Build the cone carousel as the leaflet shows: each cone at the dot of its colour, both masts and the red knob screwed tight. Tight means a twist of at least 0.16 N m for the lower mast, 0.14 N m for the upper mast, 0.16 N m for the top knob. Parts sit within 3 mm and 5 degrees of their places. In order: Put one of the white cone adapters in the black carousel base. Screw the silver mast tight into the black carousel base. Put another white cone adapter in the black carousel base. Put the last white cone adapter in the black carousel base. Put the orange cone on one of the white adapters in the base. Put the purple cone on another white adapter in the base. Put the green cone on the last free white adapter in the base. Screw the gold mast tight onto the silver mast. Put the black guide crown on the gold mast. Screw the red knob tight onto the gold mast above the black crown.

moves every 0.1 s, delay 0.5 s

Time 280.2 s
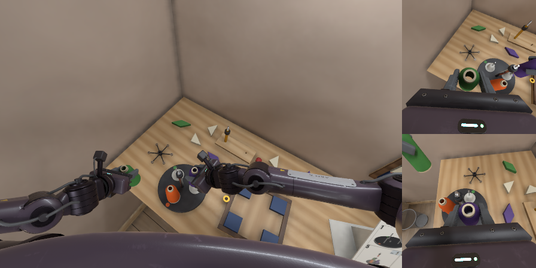C555 R488670323444573539557500582044e599596276 L434657320515575565598499479045e368556250

R498503500
R499513500
R500523500
R501529499
R501530498
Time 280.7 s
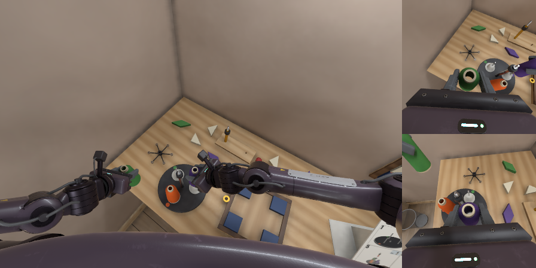C555 R488670323444573539557500582044e599596276 L434657320515575565598499479045e368556250

R500526498
R501521498
R501515498
R502509499
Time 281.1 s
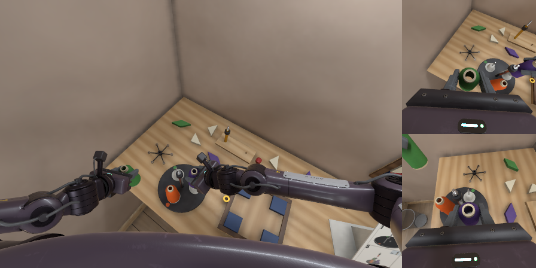C555 R487675324444573539557500582044e596598276 L434657320515575565598499479045e368556250

R501503499
hold
R501499499
hold
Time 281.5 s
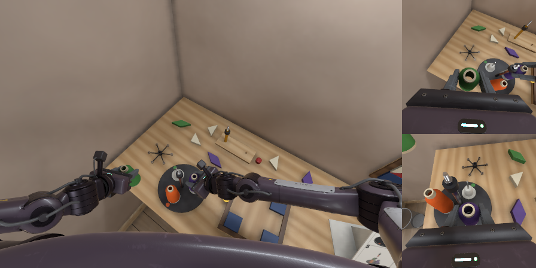C555 R487687323444573539557500582044e592602276 L434657320515575565598499479045e368556250

R501500499500500500515
hold
R501499499
hold
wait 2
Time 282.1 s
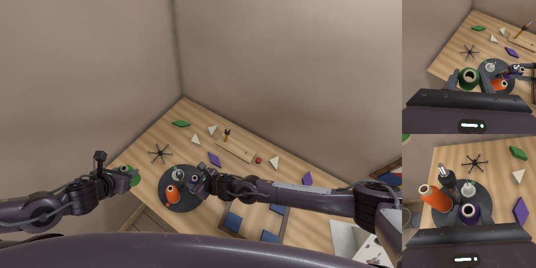C555 R487690323444573539557500582044e591603275 L434657320515575565598499479045e368556250

hold
hold
R505490494 L510499505500506500500
R511479490 L521499512500513500500
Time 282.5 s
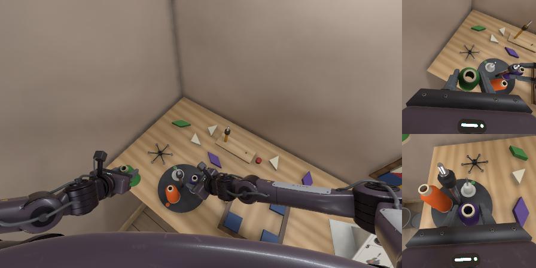C555 R487690324444573539557500582055e591603275 L434657320515575565598499479045e368556250

R516471487 L533500517500519500500
R517468486 L540501519500523500500
R515472488 L543502519500525500500
R510481491 L542505518500525500500
R505490495 L541508517500525500500
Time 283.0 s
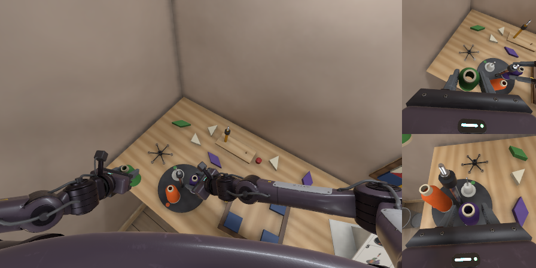C555 R488689323444573539557500582059e593603275 L436657321517575564597499475045e368557250

L539510515500525501500
L535515511500524501500
L529518507500521500500
L519518502500516500500
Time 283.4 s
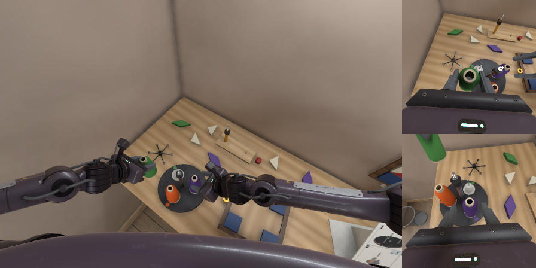C555 R494676318444573539557500582059e603596272 L451658330537575555584499445045e370571251

L511515498500511500500
L505508498500506500500
L501502498
hold
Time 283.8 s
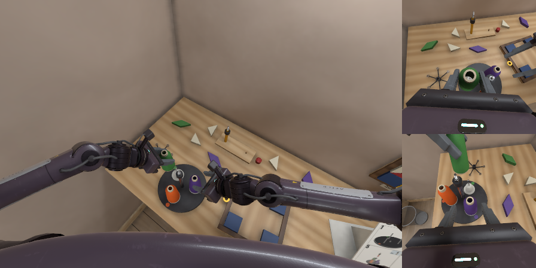C555 R495674317444573539557500582059e605595271 L466662336552575541561500421045e379589259

hold
hold
hold
L500499500
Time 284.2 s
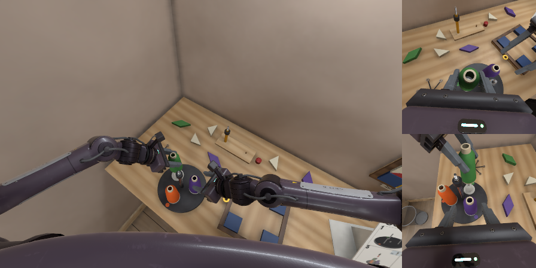C555 R495674316444573539557500582059e604595270 L473670337560575528542499409045e384595264

hold
hold
L500499499
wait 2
L500499497
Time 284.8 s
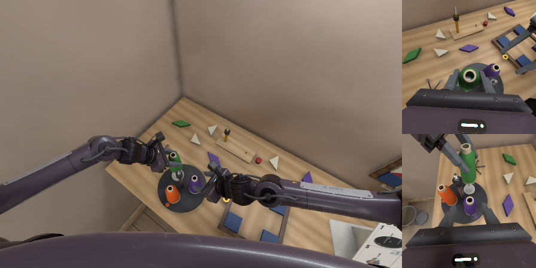C555 R495674316444573539557500582059e604595271 L473670337560575527542499409045e384595265

L499502496
L499512497
L500523498
L501530498
L501531498
L500527499500500501500
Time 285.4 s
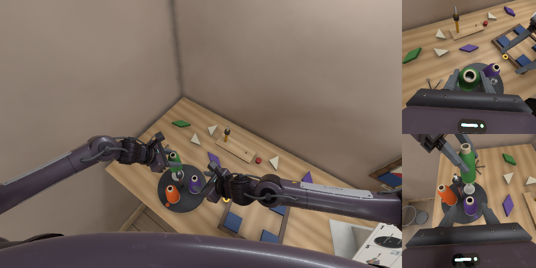C555 R495674316444573539557500582059e604595270 L473670337560575527542499409045e384594264

L500521499
L500513499
L500508498
hold
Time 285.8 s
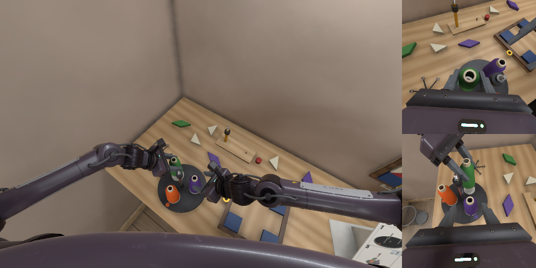C555 R495674316444573539557500582059e604595271 L473679337560575527542499409045e387598264

hold
hold
L500499500500500500514
hold
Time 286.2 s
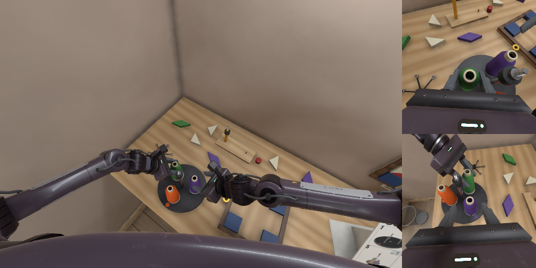C555 R495674316444573539557500582059e604595270 L473689337560575527542500409045e390602265

hold
hold
hold
hold
hold
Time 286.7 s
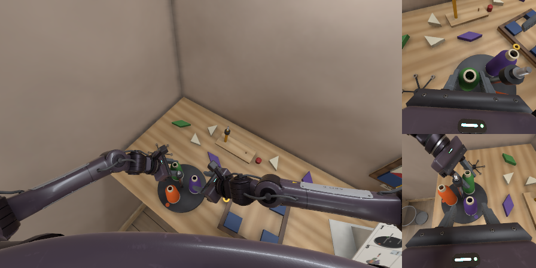C555 R495674316444573539557500582059e604595271 L473690337560575527542499409045e391602265

hold
R511493504500498496497 L496490496
R523486510499496493500 L490480493
R534481516498495490507 L485472491
R543481520497494488500 L482469490
R548484523497493486500 L484471492
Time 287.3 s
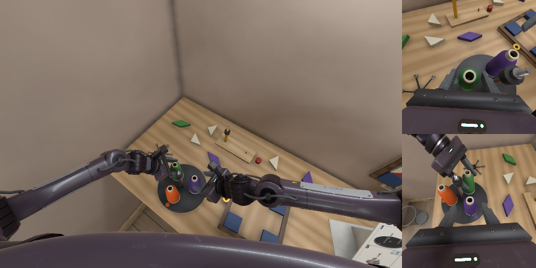C555 R495674316444573539557500582059e604595271 L473690337560575527542499409059e391602265

R548488524496492486500 L489478493
R549491525496492487500 L494487496
R551492525495492487500
R551494525495492487500
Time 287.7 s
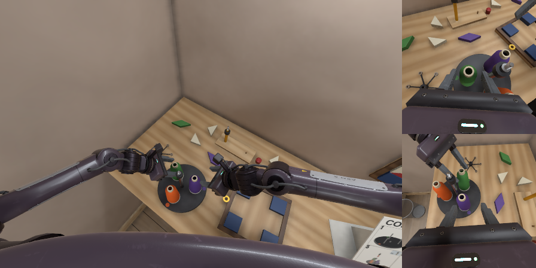C555 R504669321449578536553496585056e608588272 L469683335560576527542500409059e385597263

R550495525495491487500
R547497523495491488500e492484517
R543497521495492489500
R536498517496494491500
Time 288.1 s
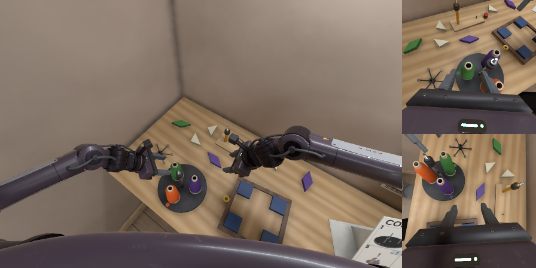C555 R525663332462589527542490590056e612578275 L463673332560576527542500409059e379589260

R527500512497496493500
R515500505
R505500501500499499500
hold
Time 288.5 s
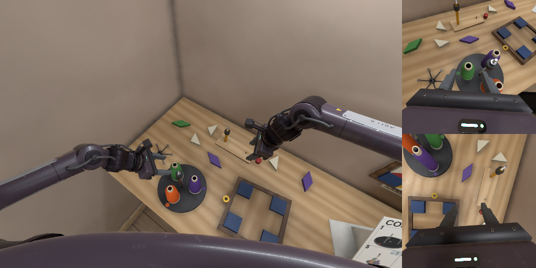C555 R546662343477596516527491596056e610570280 L463673332560575527542500409059e379589260

hold
hold
R500499499
R500499499
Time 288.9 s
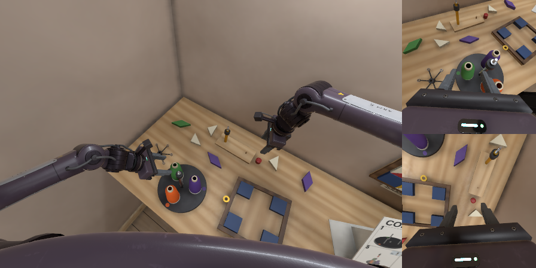C555 R558662349486598510520493598056e608567284 L463673332560575527542499409059e379589259

R499499499
hold
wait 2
B501502505
B505507518
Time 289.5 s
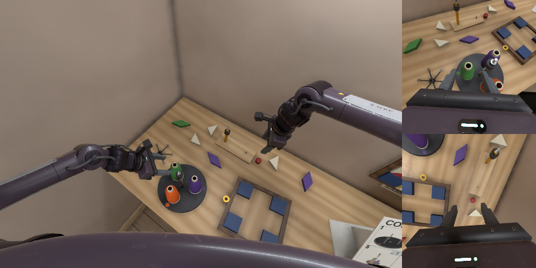C555 R559662349486598510520493598056e608568284 L463673332560575527542499409059e379589259

B510514536
B514519551
B516522558
B516522556
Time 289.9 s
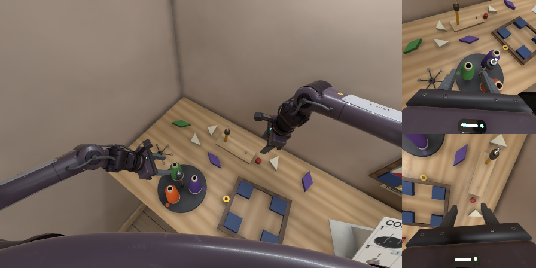C555 R558662349486598510520493598056e608568284 L463673332560575527542499409059e379589260

B513518546
L503498496500500500500 B509511530
L505497495 B503504512
L506497496
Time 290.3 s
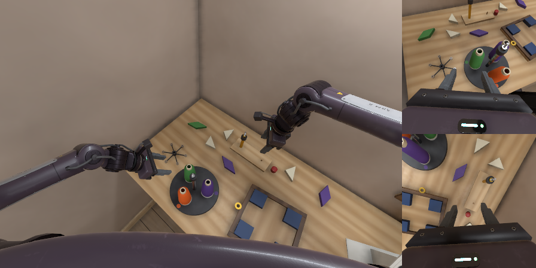C555 R557662349485598510520493598056e608568282 L462673332559576527542500409059e379589262

hold
hold
hold
R496500501
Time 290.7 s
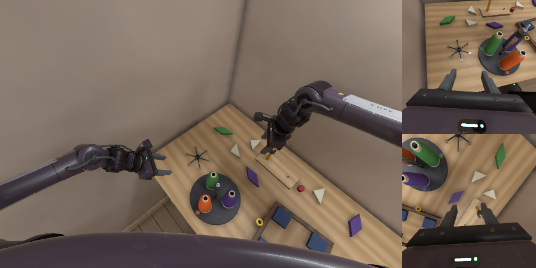C555 R559661348486599510520493598056e611567282 L465673331560575527542499409059e381589258

hold
hold
hold
R502499498500500500500
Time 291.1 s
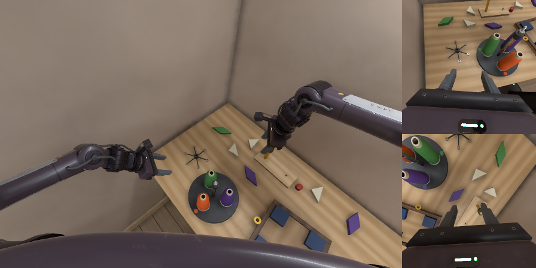C555 R558662349485598510520493598056e606568285 L463673332560576527542499409059e378589260

R503500500
R511502505498498498500
R522505510497496495500
R532510514496494493500
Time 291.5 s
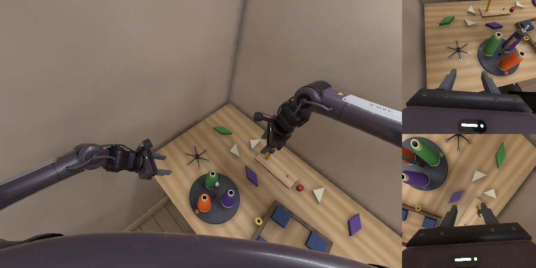C555 R558662349486598510520493598056e608568284 L464673332560575527542499409059e379589259

R536515514495493492500
R529517511495494493500
R519515508497496495500
R509508503499498497500
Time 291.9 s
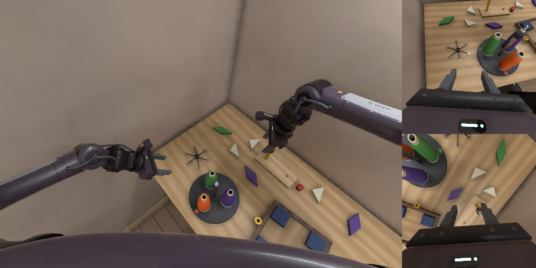C555 R560662350487599509518494598056e607567285 L463673332560576527542499409059e379589260

hold
hold
hold
R500515499
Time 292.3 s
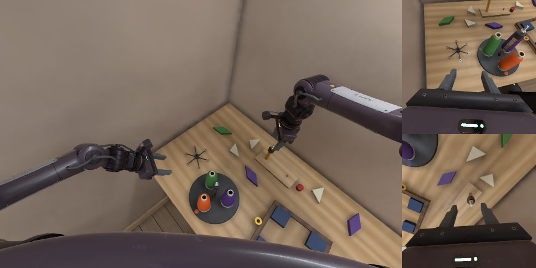C555 R575669356497600500508500600056e599568292 L463673332560576527542499409059e379589259

R500531500500500499500
R499536499
R499531499
R500525498
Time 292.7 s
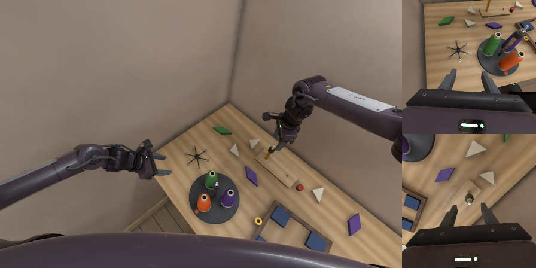C555 R576671357499600500507500600056e597569293 L463673332560575527542499409059e379589259

R501518498
R501510498
hold
R500499498
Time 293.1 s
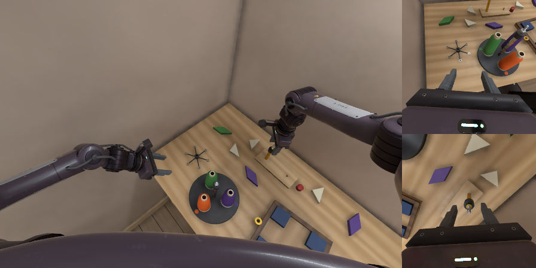C555 R576683357500600499507501600056e591574295 L463673332560576527542499409059e379589259

R500499498500500500460
R500499498500500500460
R500499498500500500460
hold
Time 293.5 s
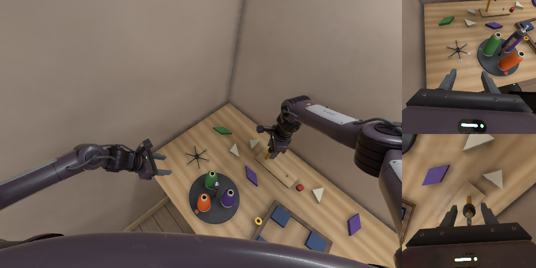C555 R576690357500600499507500600056e586579296 L463673332560575527542499409059e379589260

R500498498500500500460
R500499498501500500468
hold
hold
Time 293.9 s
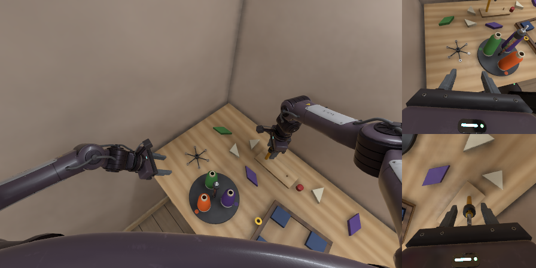C555 R576690357500600499507501600053e586579296 L463673332560576527542499409059e379589259

R501497498
R501491499
R500484499
R500479498
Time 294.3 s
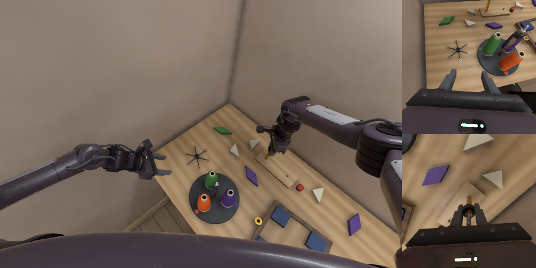C555 R576690357500600500507500600025e587579296 L463673332560575527542499409059e379589259

R500476498
R501484498
hold
R500499498
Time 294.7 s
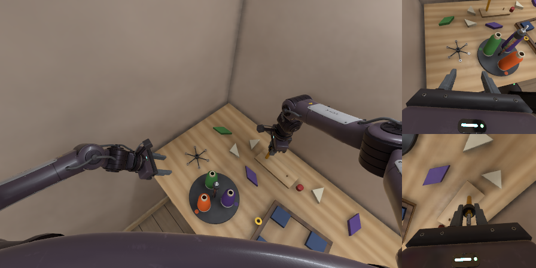C555 R576688357500600500507500600025e588578295 L463673332560575527542499409059e379589259

R499499499
hold
hold
R497492496499498501500
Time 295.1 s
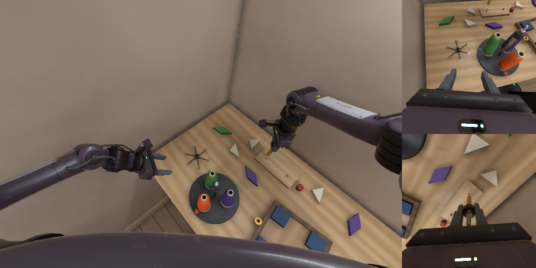C555 R576681357500600500507500600025e592574295 L463673332560575527542499409059e379589260

R493483493498495502500
R485471488499492502500
R478463483500490501500
R474461480500488500500e511478498
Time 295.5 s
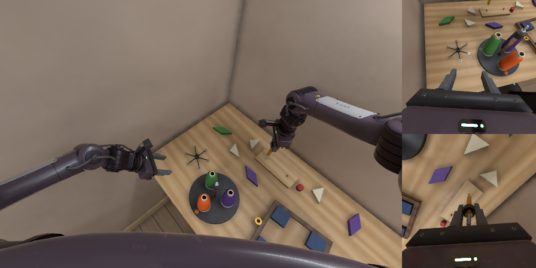C555 R576681357500600500507500600025e592574295 L463673332560575527542499409059e379589259

R471464479500488500500
R468467477500488500500
R467469476500488500500e501480502
R467471475500488500500e496474507
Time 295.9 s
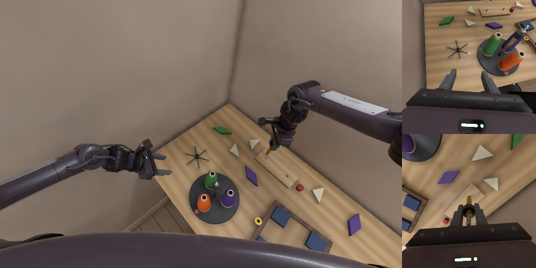C555 R571672354498600499498501600025e596570293 L463673332560575527542499409059e379589259

R465473473499488500500e492471508
R464476471499488500500e488473509
R463480471500488500500e485473510
R463484472500488500500e482481511
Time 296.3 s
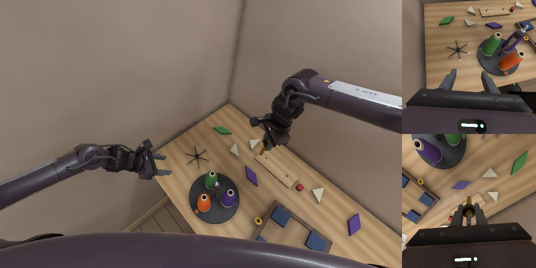C555 R558656345499600499480500598025e602562291 L463673332560575527542499409059e379589260

R462487472500488500500e480490512
R460492470500488500500e479498513
R458496470500488501500e473500515
R462503472499489500500
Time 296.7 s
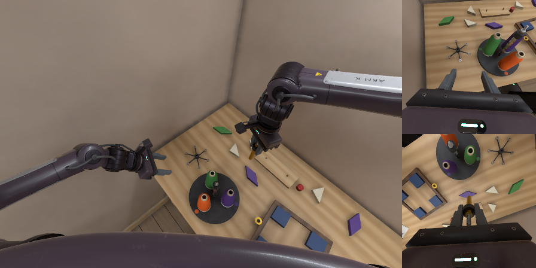C555 R543645333499600499462501593025e599549294 L464673332560575527542499409059e379589260

R467508477500491500500
R477512484500493501500
R486512489500494501500
R495507495
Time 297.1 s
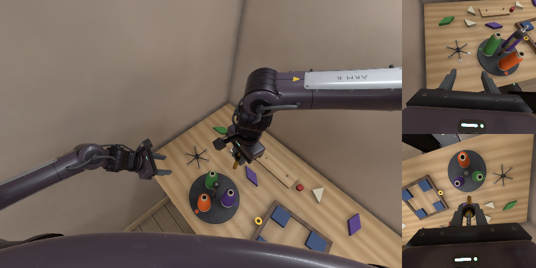C555 R525641321500600499446500584025e592544298 L463673332560575527542499409059e379589260

R500502498
hold
hold
R501500498
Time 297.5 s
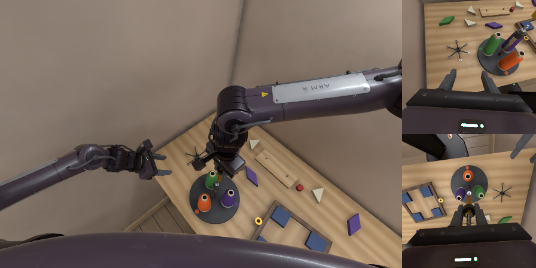C555 R513645312500600499435501576025e581546304 L464674332560575527542499409059e380589260

R501501498501500499500
R501505498
R501508499
R501510499
R502509498
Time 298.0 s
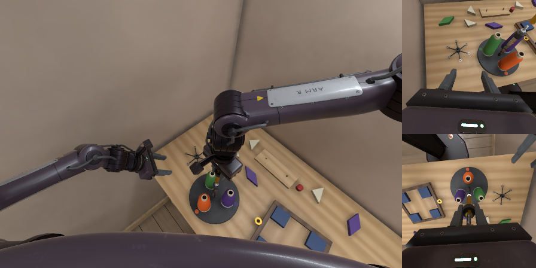C555 R512647312499600499434500575025e579548305 L464674332560575527542499409059e379589260

R501505498
R501501498
hold
hold
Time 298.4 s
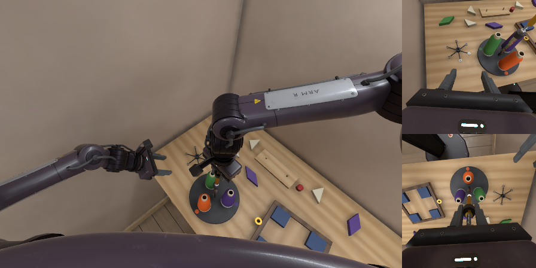C555 R512649311500600500434501575025e578549305 L464674332560575527542499409059e379589260

hold
R501501498
R501503499500504500500
R501502499500522500500
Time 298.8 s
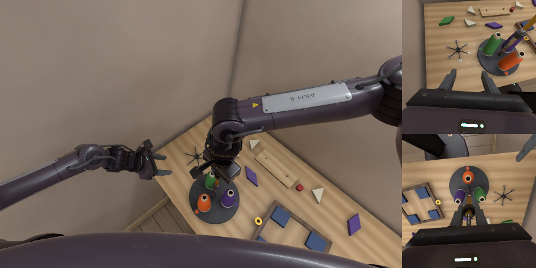C555 R512652311500600500434500575025e578550305 L464674332560575527542499409059e379589260

R501502498500542501500
R501502498500551501500
R501502498500553501500
R501502498500553500500e501502500
R501502498501553500500
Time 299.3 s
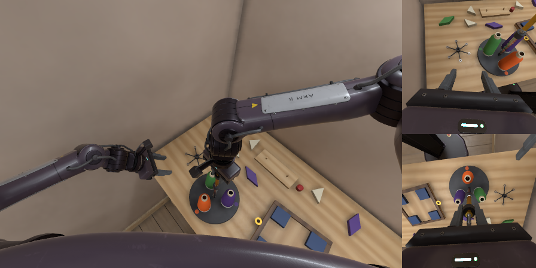C555 R512652311501600500439501579025e577551305 L464674332560575527542499409059e379589260

R501502499501553500500e498499501
R501502499501553500500e498498501
R501502499501553500500
R501502499501553500500e500502500
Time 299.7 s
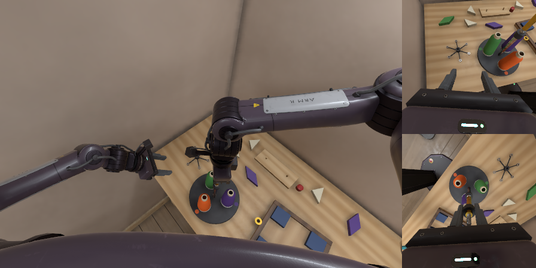C555 R512652312500600500500500600025e579556305 L464674332560575527542499409059e379589260

R501502499501552500500e500500500
R501502499501553500500e500503500
R501502499501553500500e497500501
R501502499501553500500
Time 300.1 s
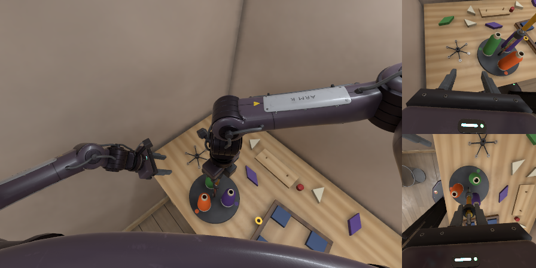C555 R511652312500600500578500563025e579554305 L464673332560575527542499409059e379589260

R501502499501553500500e498497501
R501502498501553500500
R501502498500553500500e499504500
R501502499500553500500e497499501
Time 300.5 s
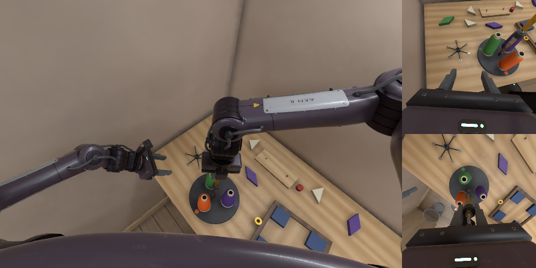C555 R511652312500600500599500488025e579556305 L464673332560575527542499409059e379589260

R501502498500553500500
R501502498500553500500e497499501
R501502498500553500500
R501502498500553500500e499505500
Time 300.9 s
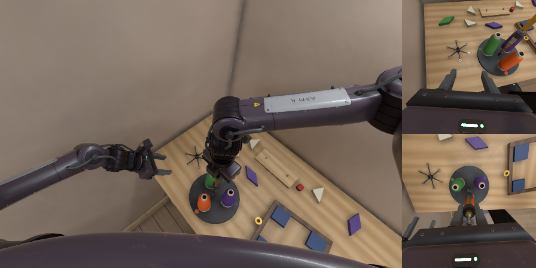C555 R511652312500600501561501421025e579555305 L464673332560575527542499409059e379589260

R501502498500553500500e497499501
R501502498500553500500
R501502498500553500500e502509499
R501502498500549500500
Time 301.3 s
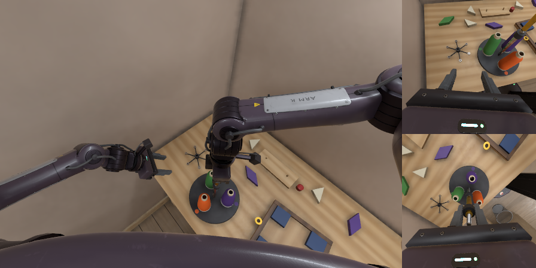C555 R511652313500600501487501401025e579555305 L464673332560575527542499409059e379589260

R501502498500531500500
hold
hold
hold
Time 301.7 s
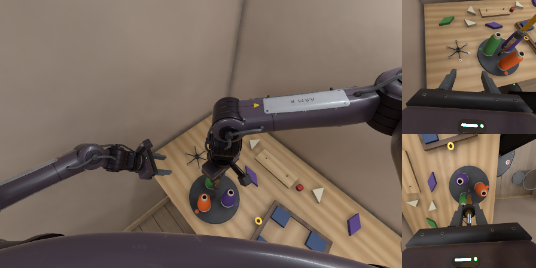C555 R512652312501600501420501440025e579556305 L464673332560575527542499409059e379589260

R501502498500500500519
hold
hold
hold
